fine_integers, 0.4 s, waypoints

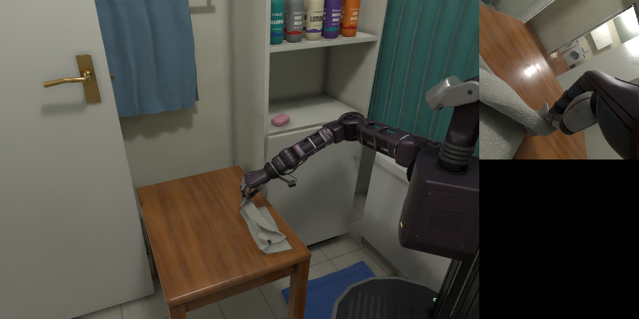R 609 -94 585, 43 7 -90, 56 77 33, 0, tips 14 29 103, 16 36 103, 3 39 106, -11 39 103, -23 40 92. Camera 239 829 1299, 34 -80 -49, -92 -38 -2
60869,-9402,58465,9107,25717,3003,0,1445,2851,10330,1623,3589,10315,292,3920,10609,-1059,3872,10256,-2328,4006,9203

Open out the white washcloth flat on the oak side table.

61686,-9046,59294,6874,25170,3365,1,1372,3625,10076,1628,3227,10152,392,3434,10395,-1059,3866,10256,-2339,4044,9199
